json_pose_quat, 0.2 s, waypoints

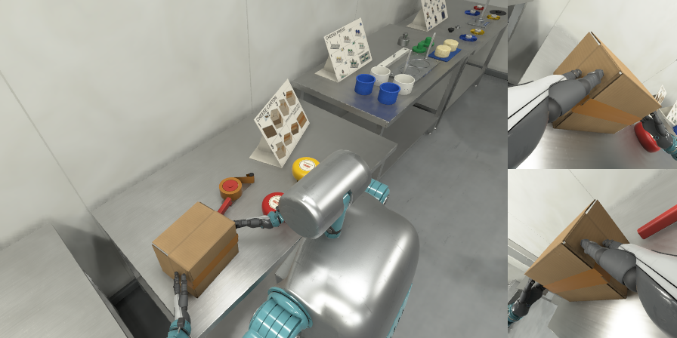R 413 -31 893, -14 98 -12, 97 11 -20, 49, tips 68 88 88, 34 146 94, 5 157 98. L 406 196 894, -7 -99 -12, -98 5 20, 50, tips 68 -88 86, 36 -148 91, 7 -159 93. Base. Camera -83 457 1946, 47 -54 -70, -78 -62 -4
{"right": {"position": [0.413, -0.031, 0.893], "rotation": [0.543, -0.545, -0.512, -0.382], "gripper": 0.049, "thumb": [0.068, 0.088, 0.088], "index": [0.034, 0.146, 0.094], "middle": [0.005, 0.157, 0.098]}, "left": {"position": [0.406, 0.196, 0.894], "rotation": [0.529, 0.564, -0.494, 0.398], "gripper": 0.050, "thumb": [0.068, -0.088, 0.086], "index": [0.036, -0.148, 0.091], "middle": [0.007, -0.159, 0.093]}, "base": [0.000, 0.000, 0.000]}

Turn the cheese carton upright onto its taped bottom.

{"right": {"position": [0.412, -0.050, 0.894], "rotation": [0.547, -0.532, -0.524, -0.379], "gripper": 0.045, "thumb": [0.068, 0.087, 0.088], "index": [0.034, 0.144, 0.095], "middle": [0.007, 0.153, 0.102]}, "left": {"position": [0.403, 0.215, 0.894], "rotation": [0.533, 0.549, -0.506, 0.398], "gripper": 0.045, "index": [0.034, -0.144, 0.095], "middle": [0.010, -0.152, 0.102]}}
